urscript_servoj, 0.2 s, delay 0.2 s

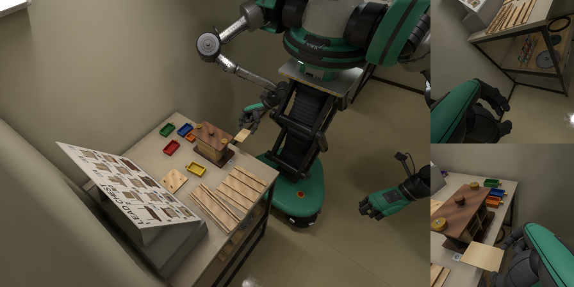R joints 74 28 -124 128 -145 108 35, 302 -123 895, 56 16 -82, 4 -99 -16, 25, tips 15 19 124, 15 74 125, 7 45 63, -10 42 56, -22 42 51. L joints -33 38 26 106 75 -61 -56, 306 409 845, 0 0 -100, -80 60 0, 13, tips 15 -33 124, 24 -61 125, 7 -61 125, -10 -40 66, -21 -39 60. Torso joints 365. Base. Camera 862 297 1672, -41 -48 -78, -67 74 -9
servoj([1.2993, 0.4890, -2.1585, 2.2382, -2.5394, 1.8900, 0.6023]) # right
rq_move(188) # right
set_thumb([0.015, 0.019, 0.124]) # right
set_index([0.015, 0.074, 0.125]) # right
set_middle([0.007, 0.045, 0.063]) # right
set_ring([-0.010, 0.042, 0.056]) # right
set_little([-0.022, 0.042, 0.051]) # right
servoj([-0.5724, 0.6594, 0.4550, 1.8529, 1.3086, -1.0628, -0.9763]) # left
rq_move(220) # left
set_thumb([0.015, -0.033, 0.124]) # left
set_index([0.024, -0.061, 0.125]) # left
set_middle([0.007, -0.061, 0.125]) # left
set_ring([-0.010, -0.040, 0.066]) # left
set_little([-0.021, -0.039, 0.060]) # left
set_torso([0.365])
set_base([0.000, 0.000, 0.0000])

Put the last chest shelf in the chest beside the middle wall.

servoj([1.3734, 0.6946, -2.2604, 2.3504, -2.6653, 1.7638, 0.5928]) # right
rq_move(228) # right
set_thumb([0.015, 0.031, 0.122]) # right
set_index([0.016, 0.062, 0.123]) # right
set_middle([0.007, 0.045, 0.062]) # right
set_ring([-0.011, 0.042, 0.056]) # right
set_base([0.000, 0.000, 0.0002])
